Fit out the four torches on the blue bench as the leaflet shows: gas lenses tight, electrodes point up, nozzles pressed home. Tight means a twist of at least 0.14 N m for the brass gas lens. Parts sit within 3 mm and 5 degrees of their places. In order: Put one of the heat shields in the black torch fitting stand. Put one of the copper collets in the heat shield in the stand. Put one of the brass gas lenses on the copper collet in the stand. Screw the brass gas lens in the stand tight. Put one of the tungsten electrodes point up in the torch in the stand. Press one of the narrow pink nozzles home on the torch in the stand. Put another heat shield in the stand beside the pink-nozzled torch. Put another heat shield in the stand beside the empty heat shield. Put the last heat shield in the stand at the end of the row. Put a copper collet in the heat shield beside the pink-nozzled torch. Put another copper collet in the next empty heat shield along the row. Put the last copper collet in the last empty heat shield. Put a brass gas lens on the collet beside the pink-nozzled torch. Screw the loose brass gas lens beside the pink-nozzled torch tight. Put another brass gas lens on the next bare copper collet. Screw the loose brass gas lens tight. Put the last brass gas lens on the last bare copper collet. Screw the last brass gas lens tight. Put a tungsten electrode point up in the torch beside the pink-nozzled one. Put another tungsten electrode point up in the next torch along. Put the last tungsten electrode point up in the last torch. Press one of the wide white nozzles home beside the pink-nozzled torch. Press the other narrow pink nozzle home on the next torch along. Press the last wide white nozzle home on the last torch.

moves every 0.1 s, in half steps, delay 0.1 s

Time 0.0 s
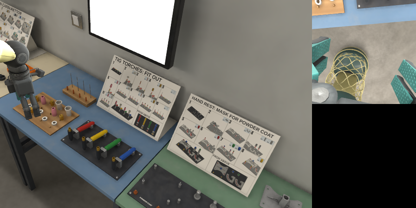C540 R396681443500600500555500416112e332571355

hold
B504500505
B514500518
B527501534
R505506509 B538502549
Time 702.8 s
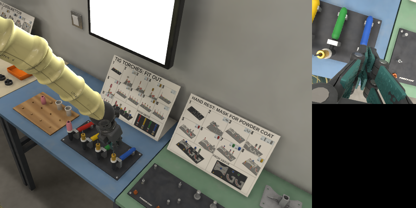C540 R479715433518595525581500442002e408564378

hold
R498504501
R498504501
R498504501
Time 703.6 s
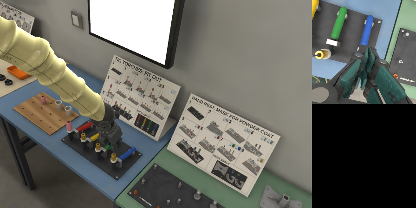C540 R479716433518595525581500442002e410564379

R500504500
hold
R498502501
R498504501
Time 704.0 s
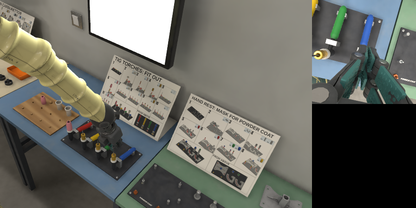C540 R479717433518595525581500442002e410565379

hold
R499504498
R499504498
R498504501
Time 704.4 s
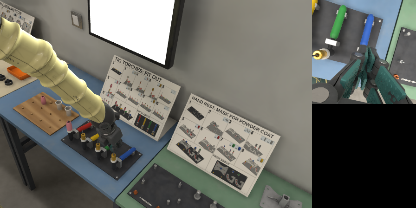C540 R479718433518595526581500442002e411565379

R498504501
R498504501
R498504501
R498504501
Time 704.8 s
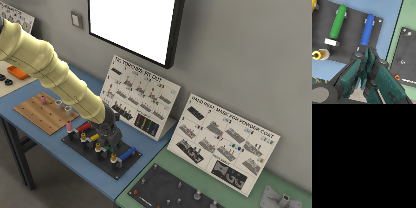C540 R479719433518595525581500442002e412566379

R500504500
R498504501
R498504501
hold
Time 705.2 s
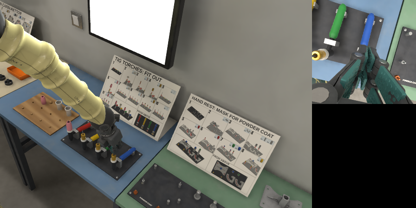C540 R479720433518595525581500442002e413566379

R498502501
R498504501
R498504501
R498504501
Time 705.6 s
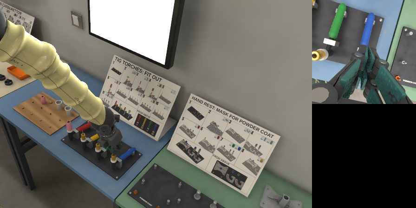C540 R479721433518595525581500442002e413566380

R498498501
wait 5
R498500501500500500516
hold
hold
R500498500
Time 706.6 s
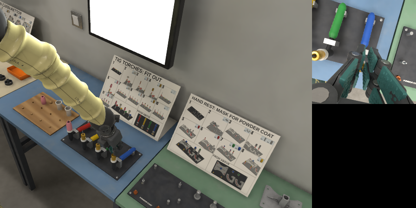C540 R479721434518595525581500442019e413567380

hold
hold
hold
hold
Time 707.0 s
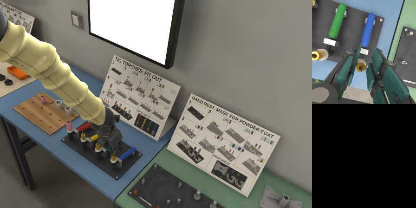C540 R479721433518595525581500442022e413567380

R500486500
R499472498
R496454501
R492446507
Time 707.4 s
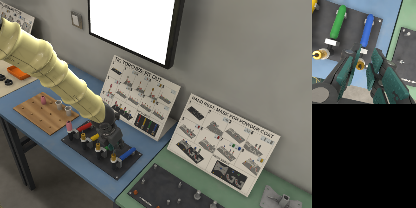C540 R479717433518595525581500442022e411565379

R475452529
R457466551500500500503
R447482563497500503500
R441494570493500505505
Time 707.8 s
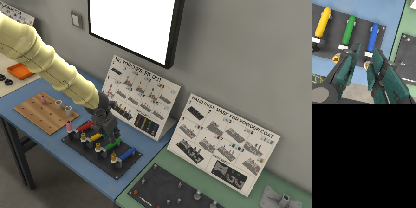C540 R473708441518595525581500442025e401560382

R442500572492500507500
R441504570492500507503
R441502570492500507500
R441502570492500507503
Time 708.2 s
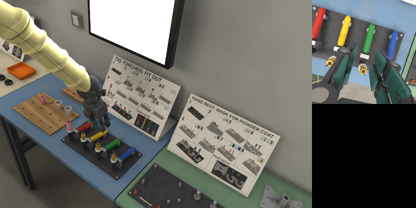C540 R460708456514597519581500441032e392558398

R441502570492500507500
R440504568492498507504
R440502568493498505500e452508566
R440500568493500505503
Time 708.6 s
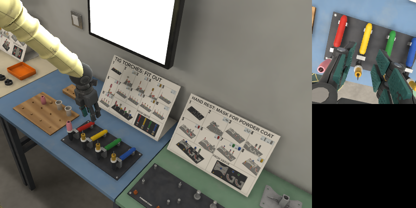C540 R447709472509599512581500442039e382559414

R439502569492500507500
R441504570492500507503
R444508567492500507500
R442512567494500507500
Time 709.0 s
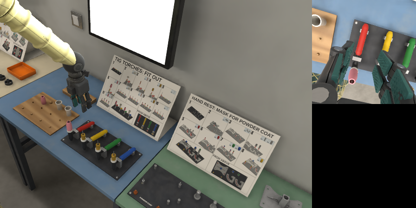C540 R434709487505600506581499442046e371562428

R440518568494500507500
R442524565494500507500
R443526563495500504500
R442528561499500503504e481524539
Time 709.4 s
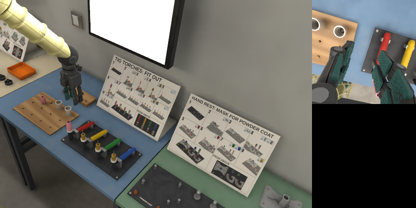C540 R420714501500600500581500441046e364568440

R445532558e501522530
R455540550e518522525
R474550533502500499497e535522523
R489556515
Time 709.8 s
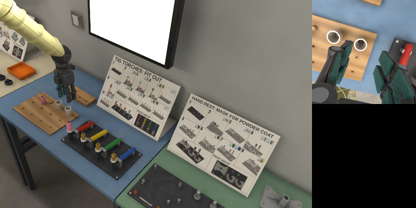C540 R410722513500600500581500441050e362573449

R495552504
R497544499
R499532498
R499522498
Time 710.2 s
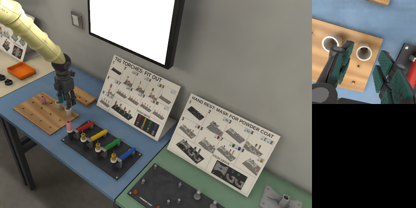C540 R409733514500600500581500441047e368578454

R500512500
hold
hold
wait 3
R500498500
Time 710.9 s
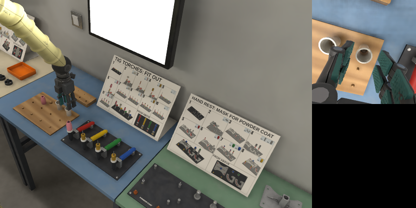C540 R409735514500600500581500441047e369580456

hold
hold
hold
R499510498498498501503
R499522498498498501496
